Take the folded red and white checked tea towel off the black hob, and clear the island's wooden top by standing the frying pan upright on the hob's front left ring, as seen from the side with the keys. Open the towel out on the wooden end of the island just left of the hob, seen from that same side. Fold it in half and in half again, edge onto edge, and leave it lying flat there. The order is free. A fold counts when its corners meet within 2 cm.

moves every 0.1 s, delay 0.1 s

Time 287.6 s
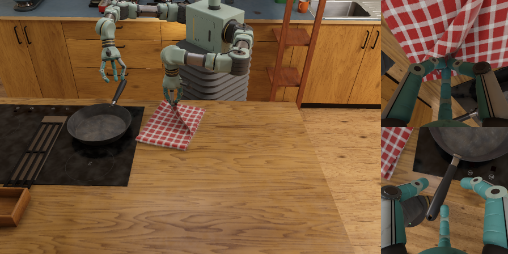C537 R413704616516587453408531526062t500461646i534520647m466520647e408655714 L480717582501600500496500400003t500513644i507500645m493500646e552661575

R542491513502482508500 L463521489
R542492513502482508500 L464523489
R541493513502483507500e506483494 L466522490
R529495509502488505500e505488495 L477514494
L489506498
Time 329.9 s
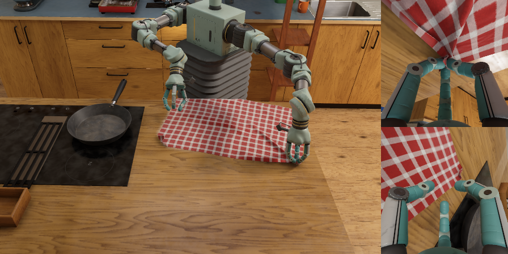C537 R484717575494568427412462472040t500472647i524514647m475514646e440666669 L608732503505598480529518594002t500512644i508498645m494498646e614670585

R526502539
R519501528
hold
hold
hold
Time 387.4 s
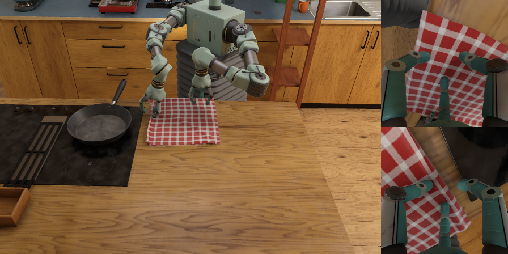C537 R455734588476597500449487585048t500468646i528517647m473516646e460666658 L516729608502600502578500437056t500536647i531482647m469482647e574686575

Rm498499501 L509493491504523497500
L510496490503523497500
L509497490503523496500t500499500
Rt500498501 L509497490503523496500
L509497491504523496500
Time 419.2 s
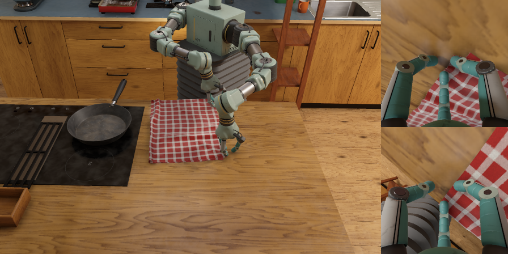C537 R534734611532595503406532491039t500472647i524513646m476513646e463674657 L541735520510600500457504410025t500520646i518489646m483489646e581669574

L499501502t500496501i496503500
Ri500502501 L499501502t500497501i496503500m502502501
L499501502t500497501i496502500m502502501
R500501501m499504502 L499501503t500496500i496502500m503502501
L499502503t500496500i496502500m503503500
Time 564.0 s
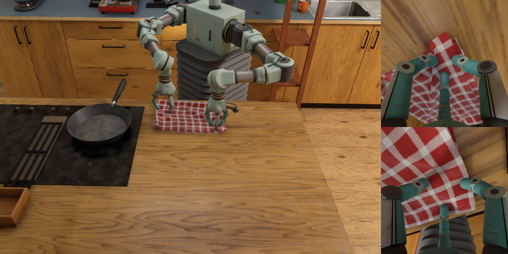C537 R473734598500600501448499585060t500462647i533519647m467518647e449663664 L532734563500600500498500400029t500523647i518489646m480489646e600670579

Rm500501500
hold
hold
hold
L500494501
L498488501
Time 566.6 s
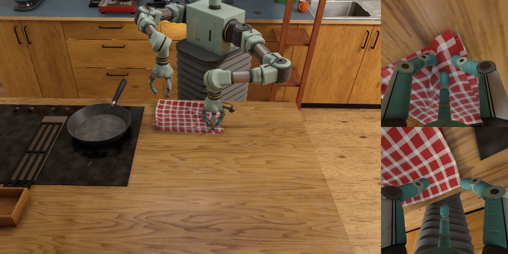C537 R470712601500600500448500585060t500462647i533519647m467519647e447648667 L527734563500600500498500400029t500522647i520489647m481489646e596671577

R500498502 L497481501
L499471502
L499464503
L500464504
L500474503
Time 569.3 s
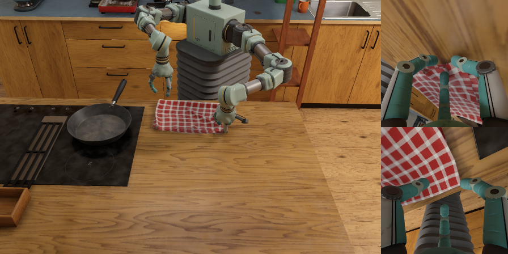C537 R470712601500600501448499585060t500462647i533519647m467519647e447647667 L540733561501592539498539408027t500521646i519489647m481489646e598671578

L499500495
L498499495t500503501
L497499495
L496499496t500504502
Lt500504502
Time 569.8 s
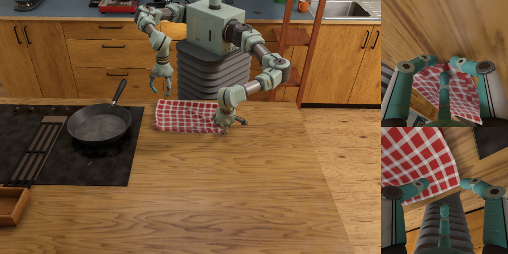C537 R470712601500600501448499585060t500462647i533519647m467519647e447647667 L539733558501592539498539408027t500520646i519489647m481489646e596671577

Lt500505502
hold
Lt500506502
hold
L500499502t500506502
L500496502t500507502
L500491502499500500500
L500485502496500500500
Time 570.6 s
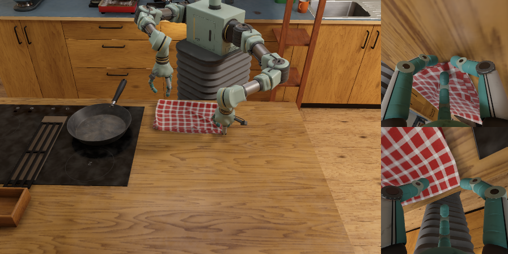C537 R470712601500600501448499585060t500462647i533519647m467519647e447647667 L539733558501592539498539408028t500521646i519489647m481489646e595671577

L500480502493500501500
L498475504488500501500t500497499
L496473506485500501500t500496499
L491472509482500500500t500496499
L486473511481500500500
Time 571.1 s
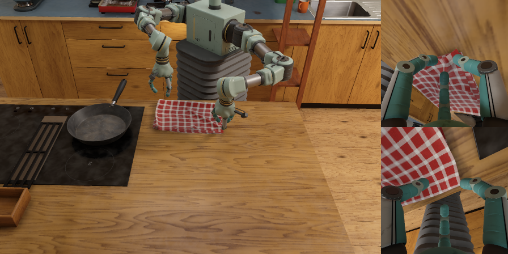C537 R470712601500600501448499585060t500462647i533519647m467519647e447647667 L538725558500596528498528404030t500524647i519489647m481489646e599668578

L481473512481500500500
L480476513482500501500
L485482510488500501500
hold
hold
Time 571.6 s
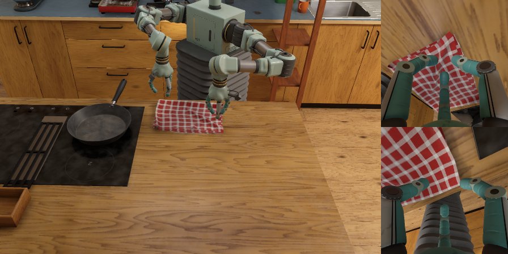C537 R470712601500600501448499585060t500462647i533519647m467519647e447647667 L531715561500600501497501400029t500523647i519489647m481489646e599664579

L500499501500500500500
hold
R500497503t500497500i502501500m498501500 L502497503t500504500i504497500m497498500
R500489510 L513490508t500512500i511493500m489494500
R500480517t500498500 L526481514t500515500i513492500m487493500
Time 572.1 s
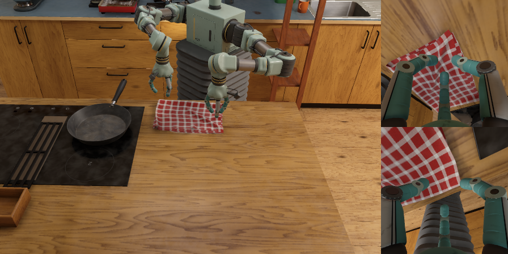C537 R470712601500600501448499585061t500462647i533519647m467519647e447647667 L531715561500600500498500400030t500523647i519489647m480488646e599664579

R500473522 L536475518
R500471524 L540473521i506497500
R500470523 L540474520
R499471522 L539474519
R499472522 L538474519
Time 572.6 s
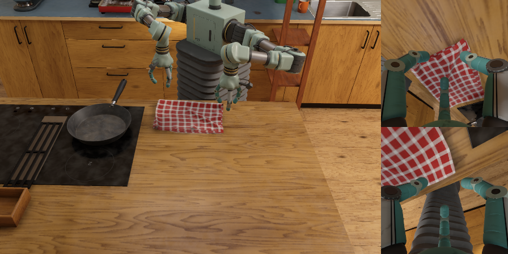C537 R470702609499600500448500585064t500460647i534520647m465520647e442640673 L545706568499600500498500400059t500538647i533481647m468481646e612663584

R499471522 L538473520
R500471523 L538473520500500499500
R500472522 L537474519
R500479518 L528481514
R500487511 L518488510
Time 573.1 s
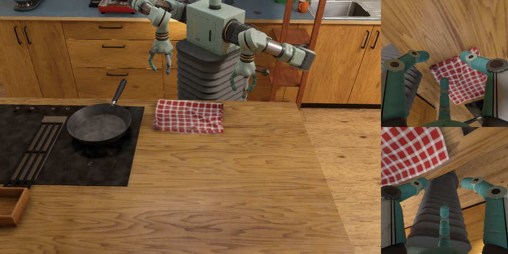C537 R470690617500600500448500585064t500460647i534520647m465520647e439631681 L561695576499600500498500400060t500538647i533481647m468481646e624665592

R500492507 L509493506
R499494505 L506495504
R499494505 L506495504
R500494506 L507494505
R501494506 L508493506
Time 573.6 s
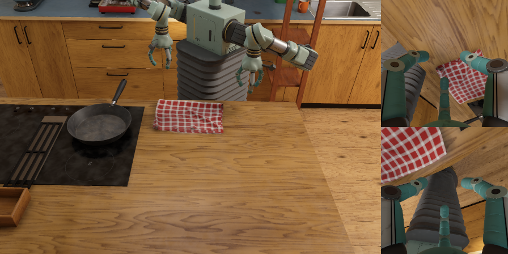C537 R470686620500600500448499585064t500460647i534520647m465520647e438628683 L567692578500600500498500400060t500538647i533481647m468481646e627666594

R501494506 L508494505
R500494505 L508495505
R500493505e501501501 L507494505
R499494505 L507493505
hold
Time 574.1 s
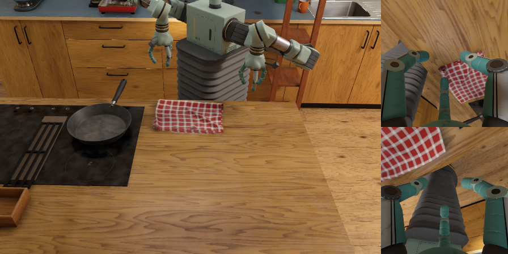C537 R470683622500600500448499585064t500460647i534520647m465520647e437626685 L570690580500600500498500400060t500538647i533481647m468481646e629666596

L503490503
hold
hold
hold
R501499502
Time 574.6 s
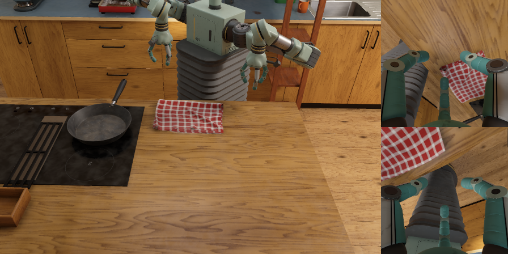C537 R470682623500600500448499585064t500460647i534520647m465520647e437627685 L571689580500600500498500400060t500538647i533481647m468481646e630664597

hold
L500499502
hold
hold
hold
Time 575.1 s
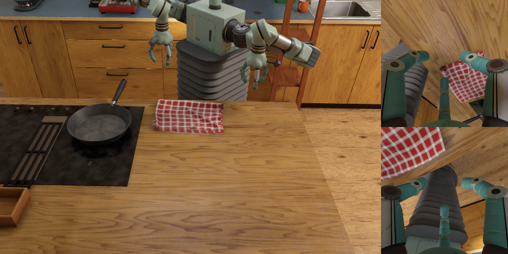C537 R470683623500600501448499585064t500460647i534520647m465520647e437627685 L571689580500600500498500400060t500538647i533481647m468481646e630664597

hold
hold
hold
hold
hold
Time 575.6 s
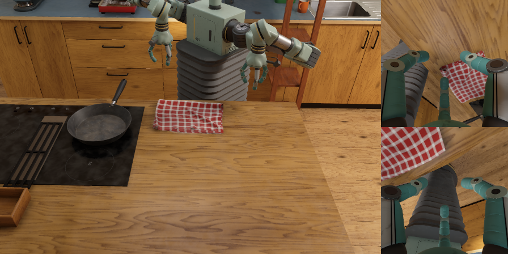C537 R470683623500600501448499585064t500460647i534520647m465520647e437627685 L571689580500600500498500400060t500538647i533481647m468481646e630664597

done
